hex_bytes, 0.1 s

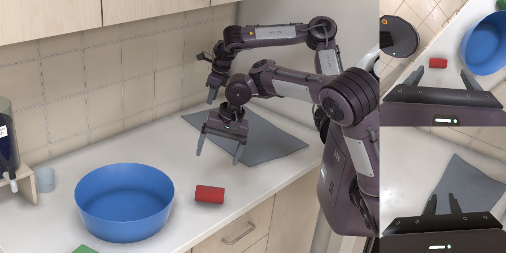R 116 708 1555, -17 98 14, 40 -7 92, 30. L 107 657 1064, -19 98 2, -98 -19 10, 93. Camera 853, 2 47 88, 100 -5 0

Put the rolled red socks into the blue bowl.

88984A8457F5839879BB07E18058207E080898E279
